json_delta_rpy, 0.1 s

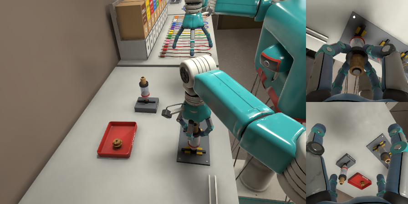R 417 -48 257, 0 0 -100, 0 100 0, 126, tips 0 -73 123, 72 0 123, 0 72 123, -72 0 123. L 405 288 117, 0 0 -100, 95 -31 0, 33, tips 0 23 122, 23 0 122, 0 -23 122, -23 0 122. Base. Camera 425 689 564, 19 -76 -63, -98 -16 -10

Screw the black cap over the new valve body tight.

{"left": {"position": {"x": 0.3, "y": 0.0, "z": -0.1}, "rotation": {"roll": 0.0, "pitch": 0.0, "yaw": -10.6}, "grip": 0.14}}
